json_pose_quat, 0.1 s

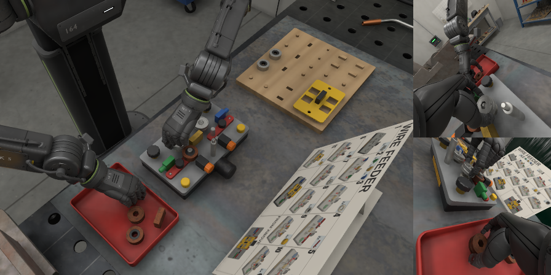R 517 -216 23, 0 0 -100, 78 63 0, 29, tips 13 11 104, 12 68 105, 5 37 62, -9 34 55, -18 33 50. L 512 -53 83, 0 0 -100, -1 100 0, 21, tips 13 -16 104, 13 -61 105, 5 -38 53, -8 -36 47, -18 -35 43. Base. Camera 905 -339 778, -41 40 -82, 70 71 0
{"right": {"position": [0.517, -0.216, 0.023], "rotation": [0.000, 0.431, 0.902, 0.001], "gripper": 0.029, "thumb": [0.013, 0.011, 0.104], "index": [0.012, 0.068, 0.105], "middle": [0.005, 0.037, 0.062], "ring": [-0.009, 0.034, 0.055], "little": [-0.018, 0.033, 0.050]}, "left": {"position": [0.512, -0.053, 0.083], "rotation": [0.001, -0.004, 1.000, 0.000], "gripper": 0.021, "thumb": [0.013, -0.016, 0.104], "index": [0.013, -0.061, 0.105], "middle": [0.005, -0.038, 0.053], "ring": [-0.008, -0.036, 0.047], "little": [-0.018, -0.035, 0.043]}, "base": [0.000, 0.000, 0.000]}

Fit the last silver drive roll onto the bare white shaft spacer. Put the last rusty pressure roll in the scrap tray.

{"right": {"thumb": [0.012, 0.010, 0.104], "little": [-0.018, 0.033, 0.049]}, "left": {"position": [0.512, -0.052, 0.076], "gripper": 0.006, "thumb": [0.014, -0.035, 0.100], "index": [0.015, -0.043, 0.101], "middle": [0.005, -0.038, 0.054], "little": [-0.018, -0.034, 0.043]}}
